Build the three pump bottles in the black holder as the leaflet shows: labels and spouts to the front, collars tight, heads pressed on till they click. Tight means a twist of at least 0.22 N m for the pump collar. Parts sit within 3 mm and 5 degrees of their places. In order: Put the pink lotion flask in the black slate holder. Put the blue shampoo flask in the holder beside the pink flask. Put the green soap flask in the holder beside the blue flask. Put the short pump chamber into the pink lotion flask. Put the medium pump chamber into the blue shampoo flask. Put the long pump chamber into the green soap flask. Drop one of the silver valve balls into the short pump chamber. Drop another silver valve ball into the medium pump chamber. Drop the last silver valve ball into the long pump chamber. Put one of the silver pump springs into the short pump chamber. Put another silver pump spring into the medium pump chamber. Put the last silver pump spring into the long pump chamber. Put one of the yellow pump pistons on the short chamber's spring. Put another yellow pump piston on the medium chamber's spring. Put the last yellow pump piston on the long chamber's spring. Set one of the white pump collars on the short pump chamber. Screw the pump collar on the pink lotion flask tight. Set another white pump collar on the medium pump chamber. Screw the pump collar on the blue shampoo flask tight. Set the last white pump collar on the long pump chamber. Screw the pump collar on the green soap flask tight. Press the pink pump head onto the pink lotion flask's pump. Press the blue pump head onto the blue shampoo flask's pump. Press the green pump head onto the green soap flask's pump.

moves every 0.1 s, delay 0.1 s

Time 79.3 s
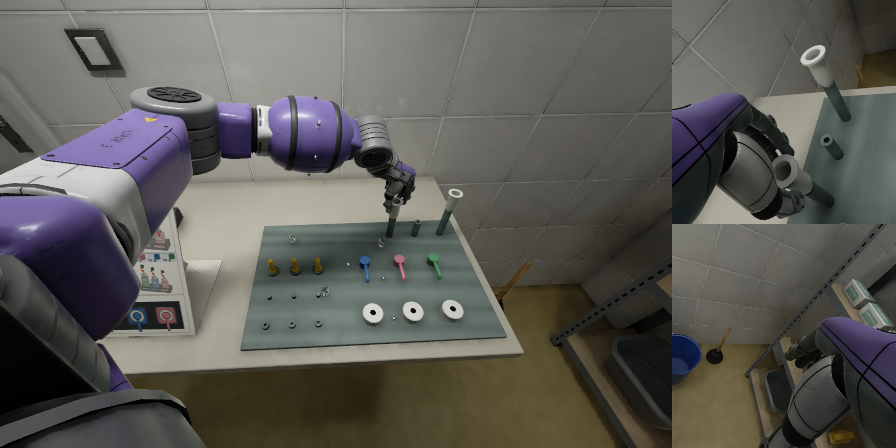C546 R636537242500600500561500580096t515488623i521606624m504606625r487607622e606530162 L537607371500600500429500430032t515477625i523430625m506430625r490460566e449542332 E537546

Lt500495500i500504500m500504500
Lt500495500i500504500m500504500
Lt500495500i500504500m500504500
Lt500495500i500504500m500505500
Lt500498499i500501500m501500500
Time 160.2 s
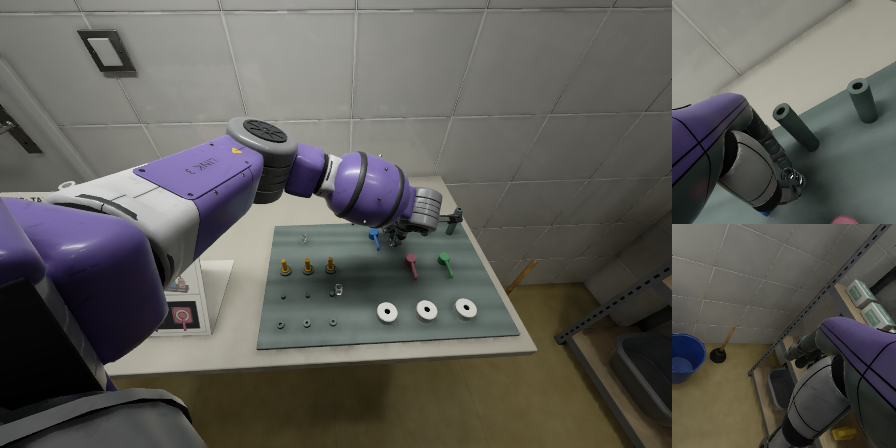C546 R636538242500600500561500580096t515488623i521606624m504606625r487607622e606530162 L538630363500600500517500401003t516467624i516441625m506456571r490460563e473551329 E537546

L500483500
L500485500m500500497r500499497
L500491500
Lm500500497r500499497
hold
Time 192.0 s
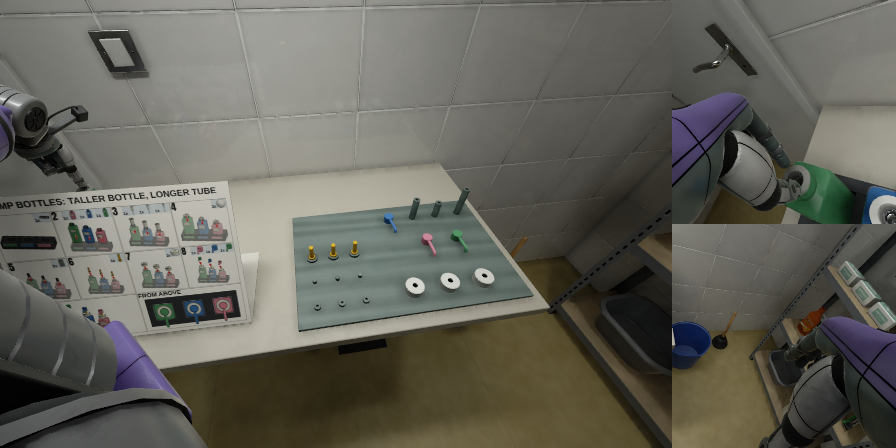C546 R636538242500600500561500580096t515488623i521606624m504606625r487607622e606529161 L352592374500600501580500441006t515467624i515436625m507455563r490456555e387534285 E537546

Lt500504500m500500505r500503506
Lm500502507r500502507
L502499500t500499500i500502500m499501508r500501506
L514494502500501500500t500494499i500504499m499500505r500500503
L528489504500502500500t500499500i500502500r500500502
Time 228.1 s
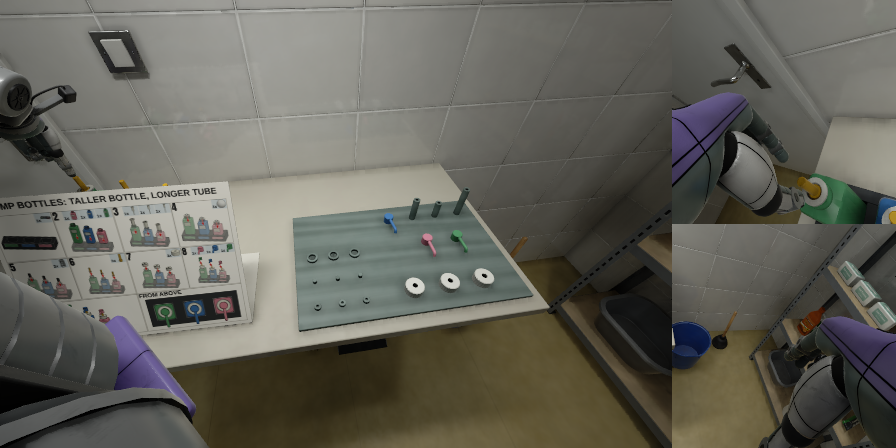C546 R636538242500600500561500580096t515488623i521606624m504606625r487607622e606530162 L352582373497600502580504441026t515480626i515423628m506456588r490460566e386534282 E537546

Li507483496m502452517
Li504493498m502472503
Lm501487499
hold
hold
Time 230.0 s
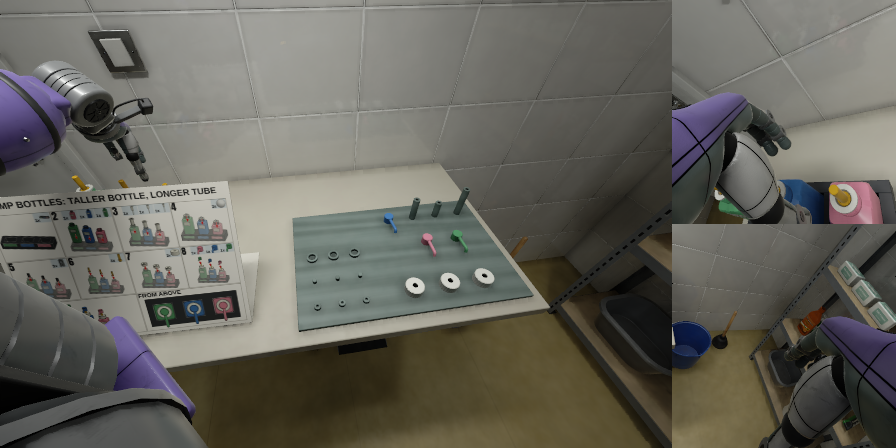C546 R636538242500600500561500580096t515488623i521606624m504606625r487607622e606530162 L391586379498600503557504418061t515491624i524416625m506415625r490460566e387534283 E537546

L555506503500512499500t500494500i500504500m500502500r500500499e506499514
L553508502499512500500t500499500i499500500m500502500r500500501
L555506502500513499500t500496500i500501500m500503500r499500500
L555507500500513499500t500502500i500498500m500501500r500500501
L554507499499512500500
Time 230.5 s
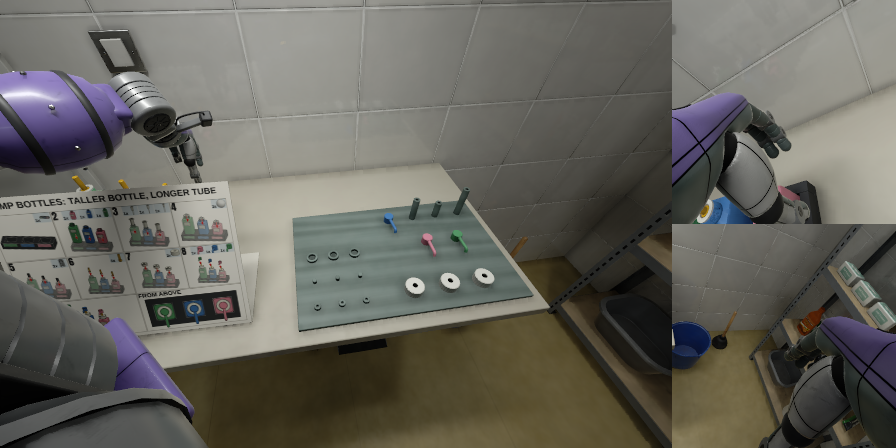C546 R636538242500600500561500580096t515488623i521606624m504606625r487607622e606530162 L422590381499600503536503407054t515487624i524418625m506417625r490460566e390534291 E537546

L554507498499512500500i500499500
L554507498500512499500
L554507497500512499500
L554507495500512500500
L554508494500513500500
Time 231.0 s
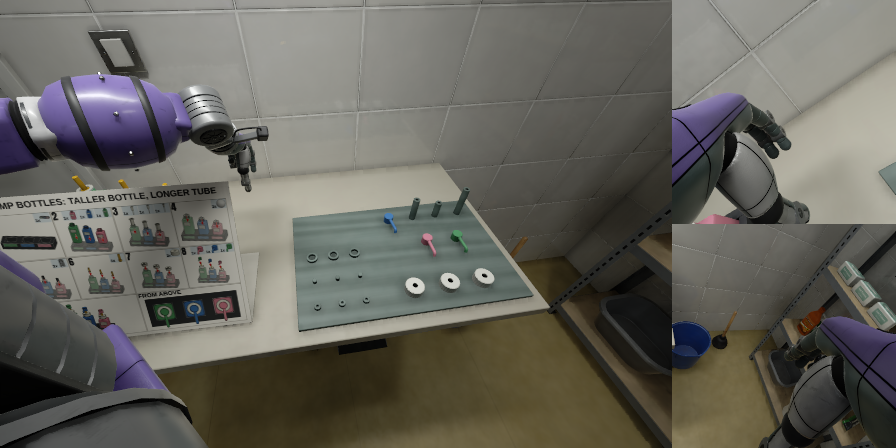C546 R636538242500600500561500580096t515488623i521606624m504606625r487607622e606530162 L452594379499600503514503401056t515489624i524417625m506417625r490460566e398533303 E537546

L553509494499512500500
L554510493499512499500
L553509492500512499500e526499523
L555509490500513500500
L553508490500512500500
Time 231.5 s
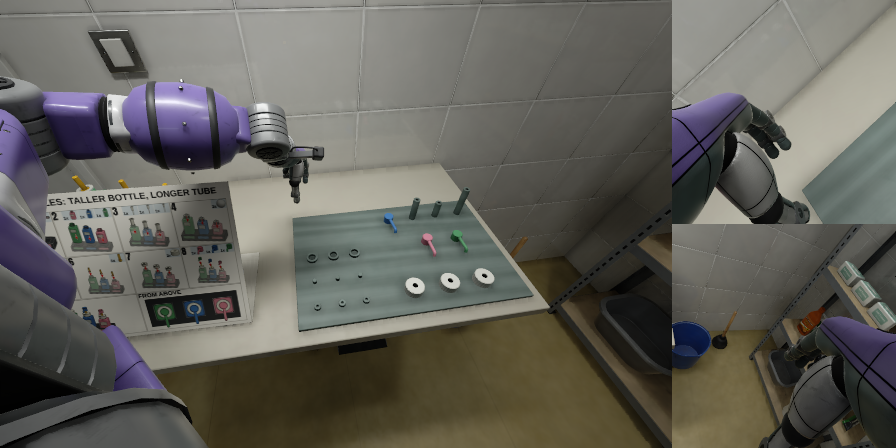C546 R636538242500600500561500580096t515488623i521606624m504606625r487607622e606530162 L482599375500600502490502400056t515489624i524417625m506417625r490460566e411533316 E537546

L552510489500512500500
L552509488500512499500
L553509486500512499500e536502517
L553509485500512500500e538501516
L552509485500512500500e540503514
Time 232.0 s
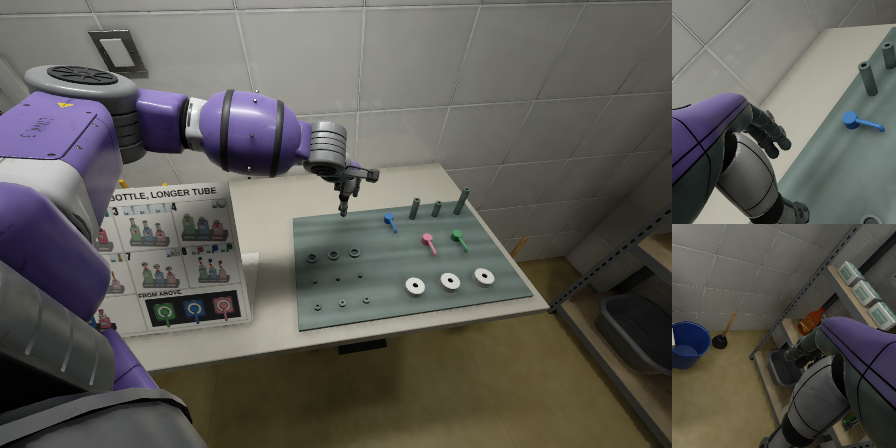C546 R636538242500600500561500580096t515488623i521606624m504606625r487607622e606530162 L511604368500600502468502405056t515489624i524417625m506417625r490460566e429535327 E537546

L552510484499513500500
L551509483500513500500
L551509482500512499500
L551510481500512499500e541506503
L550509481500513500500e542504501
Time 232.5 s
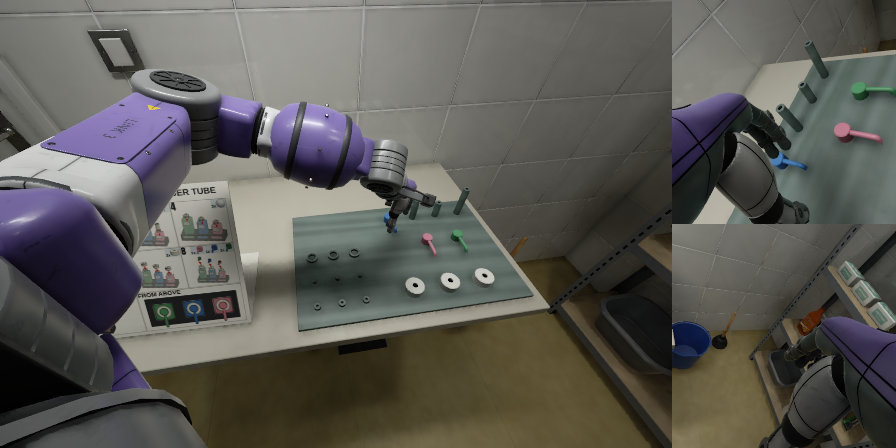C546 R636538242500600500561500580096t515488623i521606624m504606625r487607622e606530162 L539609359500600501447501415056t515489624i524417625m506417625r490460566e451538333 E537546

L549509480500513500500e541506499
L549510478500513500500e542508496
L550509477500513499500e542507493
L549509477500512499500
L548510475500513500500
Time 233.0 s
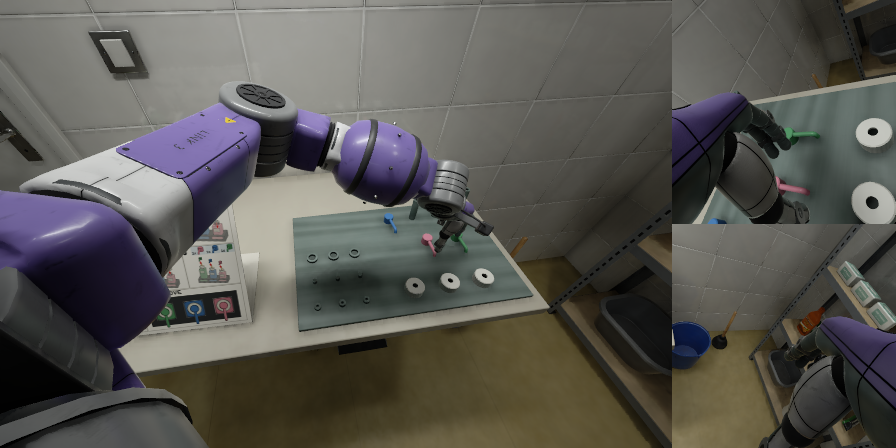C546 R636538242500600500561500580096t515488623i521606624m504606625r487607622e606530162 L564614348500600500429500429056t515489624i524417625m506417625r490460566e475541331 E537546

L546509476500513500500
L539507479500511500500e535506486
L529506484500508499500e526503488
L516502492e514502493
L505500498e504501498
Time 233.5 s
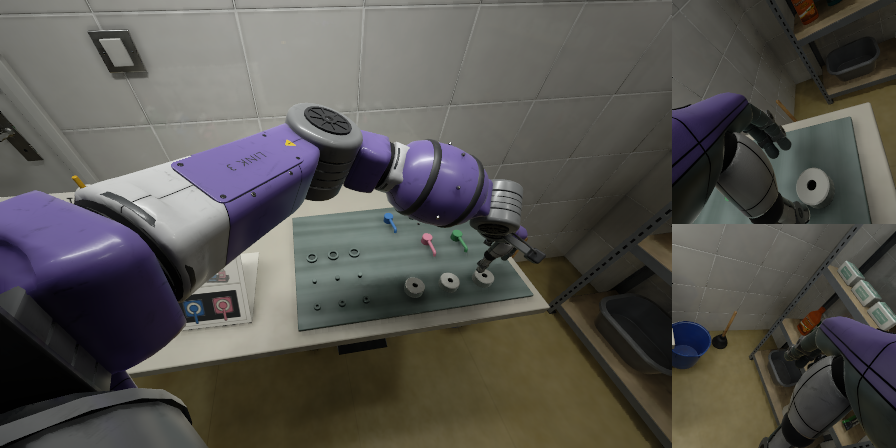C546 R636538242500600500561500580096t515488623i521606624m504606625r487607622e606530162 L586619336500600500416500446056t515489624i524417625m506417625r490460566e494545324 E537546

Le500501500
L499500500
hold
L500502500
L500510500500501501500
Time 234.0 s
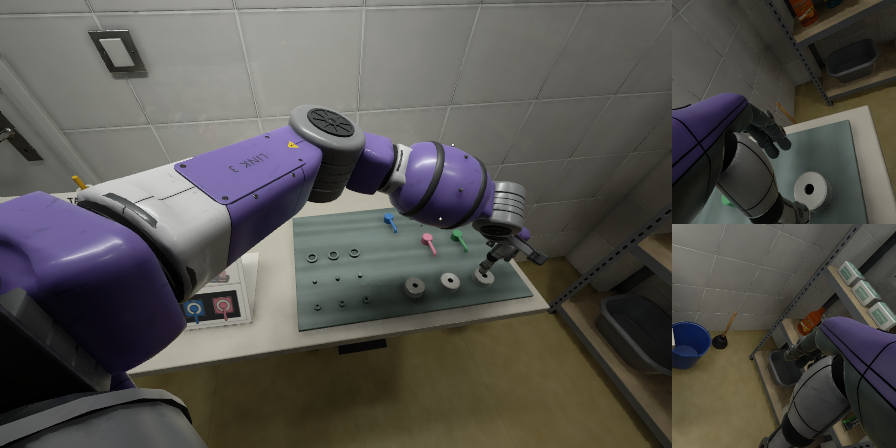C546 R636538242500600500560500580096t515488623i521606624m504606625r487607622e606530162 L588619336501600500416500446056t515489624i524417625m506417625r490460566e495545323 E537546

L500518500
L500522500
L500521500
L500518500
L500515500t500497500i500503500m500503500
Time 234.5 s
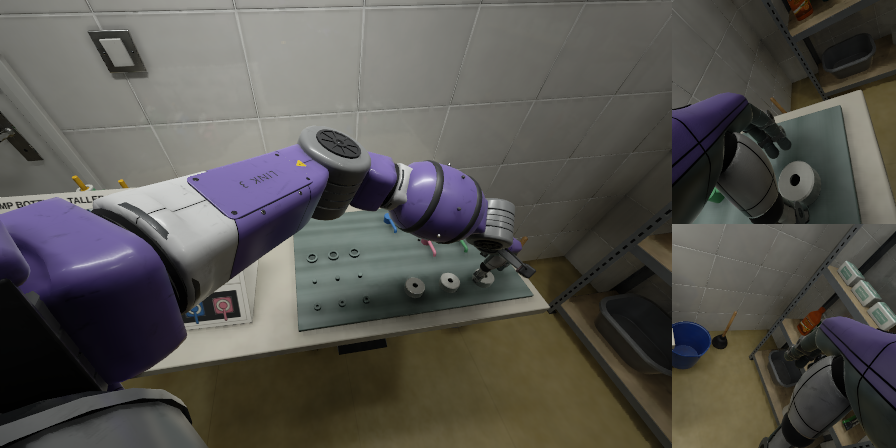C546 R636538242500600500561500580096t515488623i521606624m504606625r487607622e606530162 L588629336499600500415499447056t515489624i524417625m506417625r490460566e497551321 E537546

L500512501t500495500i500505500m500505500
L500509500t500495500i500505500m500505500
L500505500t500496500i500505500m500505500
Lt500496500i500505500m500505500
Lt500496500i500505500m500505500
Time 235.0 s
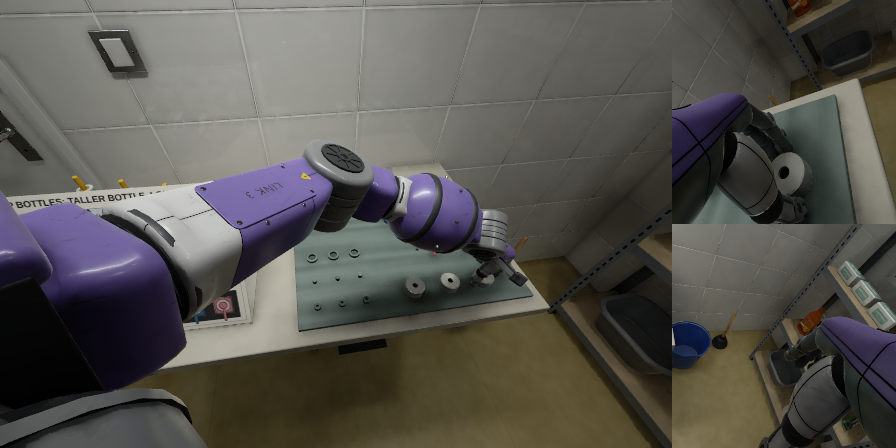C546 R636538242500600500561500580096t515488623i521606624m504606625r487607622e606530162 L588633336500600500415500447044t515484624i524424625m506424625r490460566e498555319 E537546

Lt500496500i500505500m500505500
Lt500496500i500505500m500505500
Lt500499500i500501500m501500500
Lt501494499i500502499m500502499r500500499
Lt501488498i499504499m500504499r500500497
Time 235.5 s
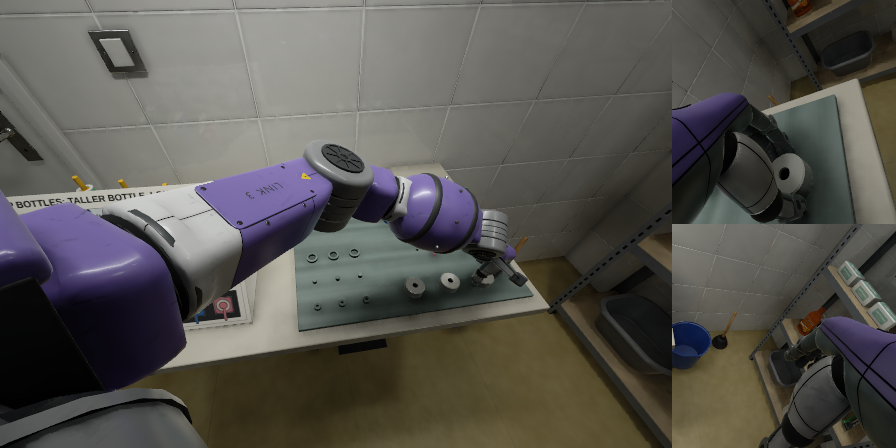C546 R636538242500600500561500580096t515488623i521606624m504606625r487607622e606530162 L588633336500600500415500447038t515482625i524428626m507428625r490460566e498555319 E537546

L500499500t501485497i499507499m499506498
L500492500i499507499m500506498r500500497
L500484500t501486497i499509498m500508497r500500497
L500483501m500508498r500500497e498487505
L500485501r500500497
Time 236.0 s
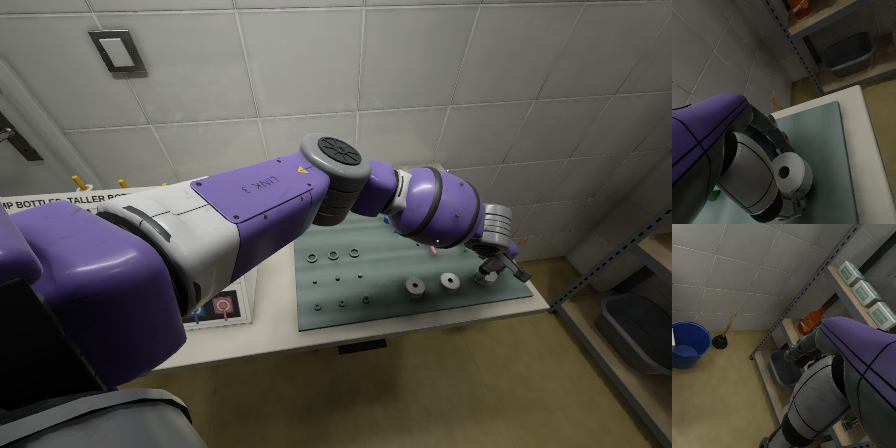C546 R636538242500600500560500580096t515488623i521606624m504606625r487607622e606530162 L588629336500600500415500447036t515479624i524428625m506429625r490459562e497553320 E537546

L499491500t501485497r500500497
hold
L500500500r500499498
hold
hold
L500495500r500499499
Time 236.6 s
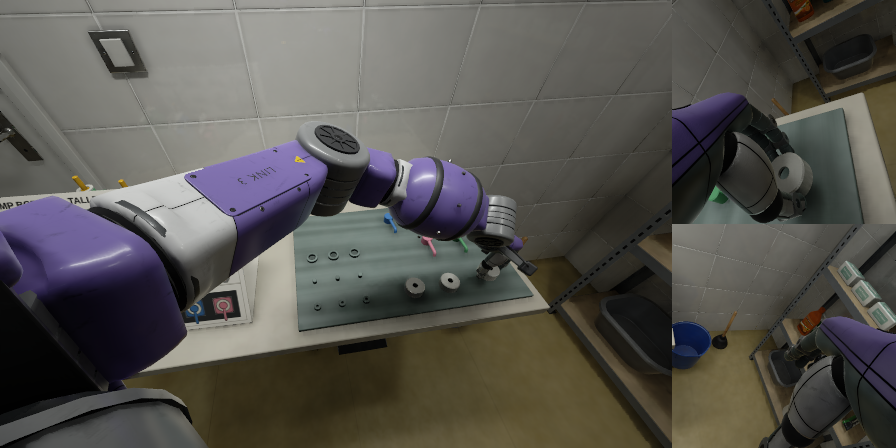C546 R636538242500600500561500580096t515488623i521606624m504606625r487607622e606530162 L588626336500600500415500447035t515480624i524429625m506429625r490459557e497550321 E537546

L500490500
L500488500
L500490500r499499499
L500493500
L500498500
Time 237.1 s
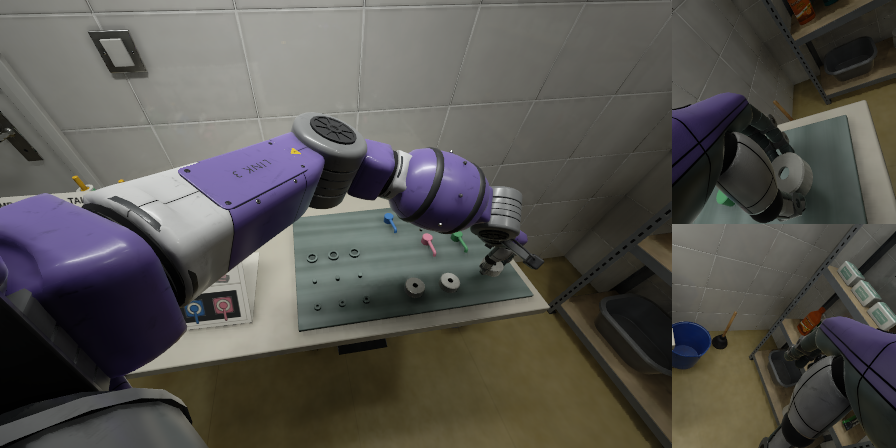C546 R636538242500600500561500580096t515488623i521606624m504606625r487607622e606530162 L588621336500600500415500447035t515480624i524429625m506429625r490457556e496547323 E537546

hold
hold
hold
B498503500
B494508500
B489514500
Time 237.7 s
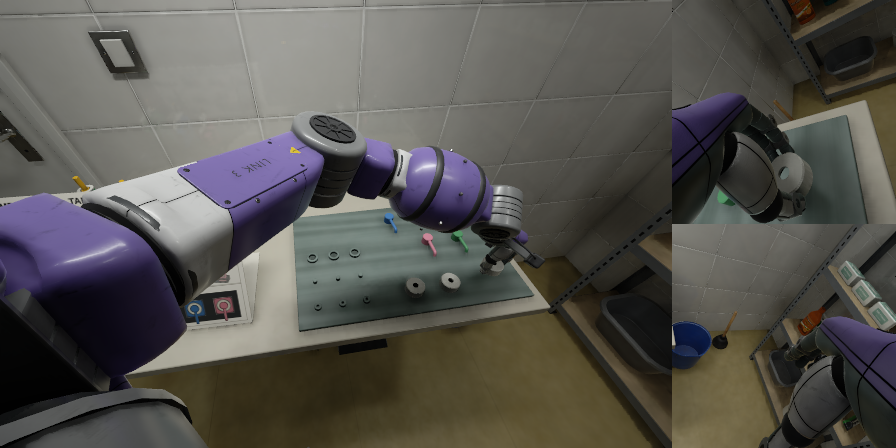C546 R636538242500600500560500580096t515488623i521606624m504606625r487607622e606530162 L587621336499600500415499447035t515480624i524429625m506429625r489457556e496547323 E537546

B484520500
B480524500
B477528500
B475532500
B474534500
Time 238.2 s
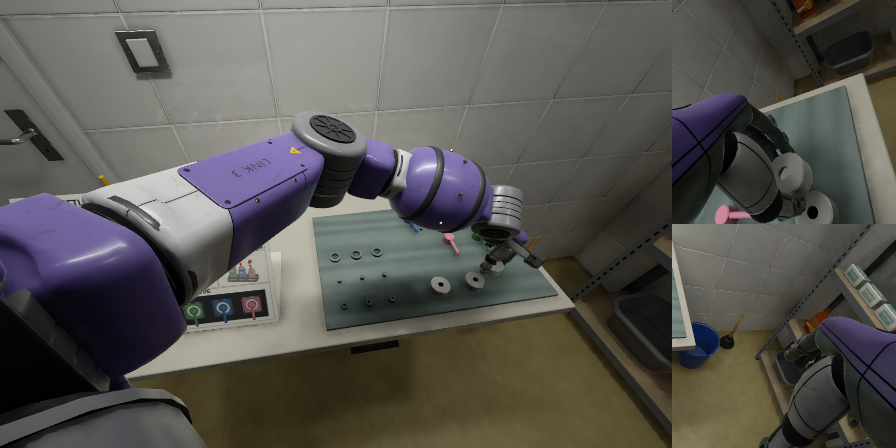C546 R636538242500600500560500580096t515488623i521606624m504606625r487607622e606530162 L587621336499600500415500447035t515480624i524429625m506429625r489457556e495547323 E537546

B473535500
B472535500
B472534500
B474532500
B475531500
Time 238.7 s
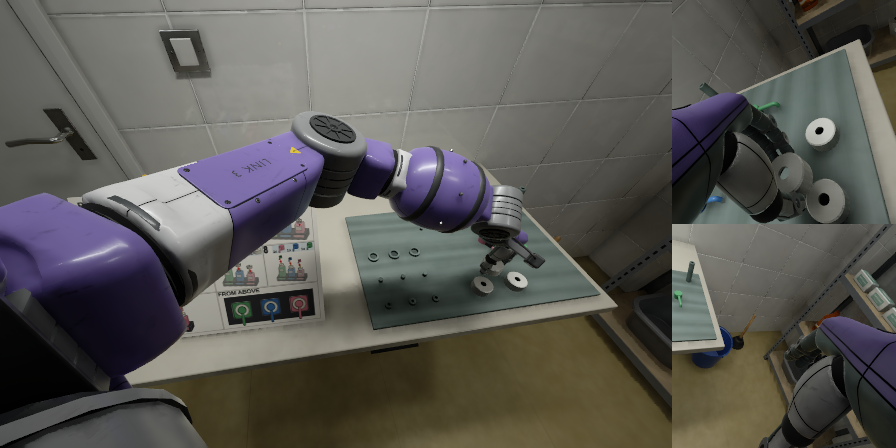C546 R636538242500600500561500580096t515488623i521606624m504606625r487607622e609530162 L588621336500600500415500447035t515480624i524429625m506429625r489457556e498547323 E537546

B478528500
B482523500
B486517500
B490513500
B495507500
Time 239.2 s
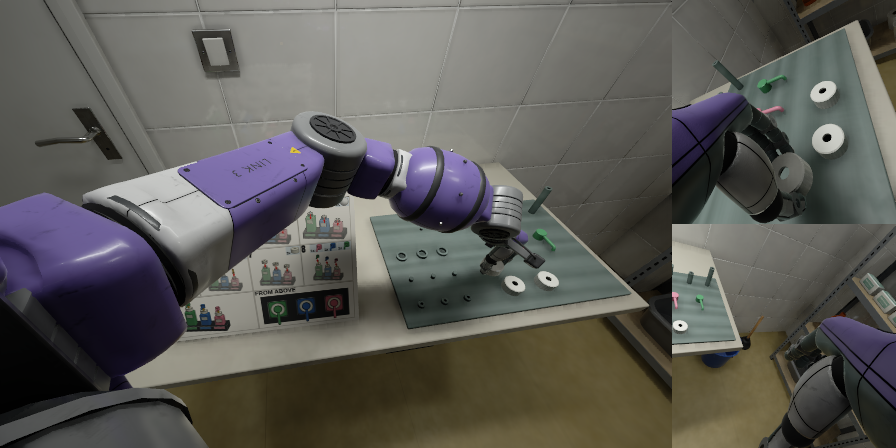C546 R636538242500600500561500580096t515488623i521606624m504606625r487607622e607530162 L588621336500600500415500447035t515480624i524429625m506429625r489457556e497547323 E537546

hold
hold
hold
hold
hold
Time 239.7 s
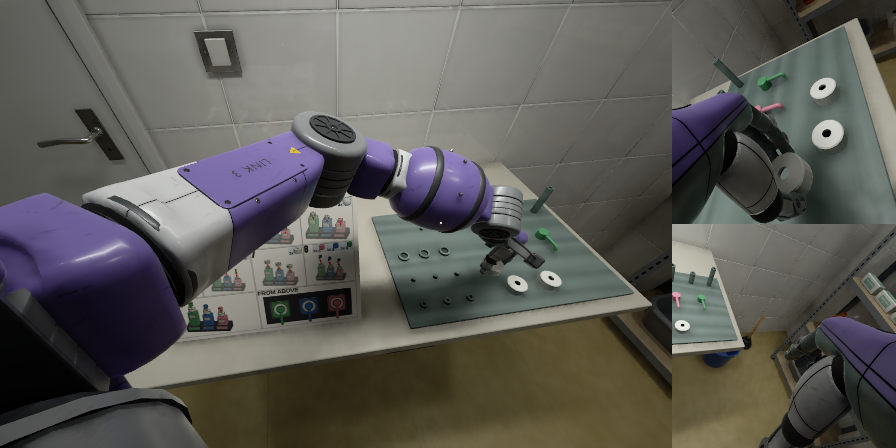C546 R636538242500600500561500580096t515488623i521606624m504606625r487607622e606530162 L587621336500600500415500447035t515480624i524429625m506429625r489457556e495547323 E537546

hold
hold
L490488503500495500500
L478476507500490500500
L469471512500486500500
